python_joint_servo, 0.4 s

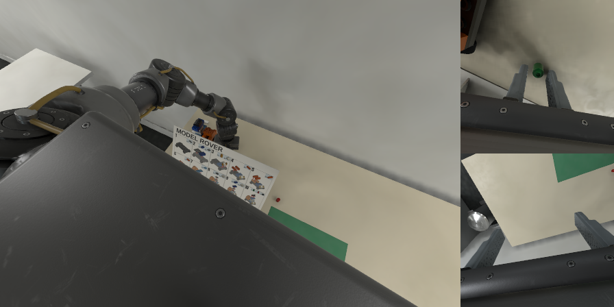R joints -4 136 2 124 -58 34 136, 357 -478 549, 0 0 -100, 0 100 0, 110. L joints 61 29 -111 73 -48 -15 -20, 470 280 18, 0 0 -100, 44 -90 0, 29. Torso joints 883. Base. Head 32 62. Camera 105 34 830, 40 25 -88, 53 -85 0
right.servo_j([-0.072, 2.368, 0.026, 2.158, -1.006, 0.601, 2.379])
right.gripper.move(0.110)
left.servo_j([1.056, 0.512, -1.945, 1.279, -0.843, -0.257, -0.358])
left.gripper.move(0.029)
torso.move(0.883)
base.move(0.000, 0.000, 0.000)
head.move(0.557, 1.080)

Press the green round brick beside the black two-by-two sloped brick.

left.servo_j([1.055, 0.511, -1.945, 1.277, -0.842, -0.257, -0.358])
left.gripper.move(0.000)
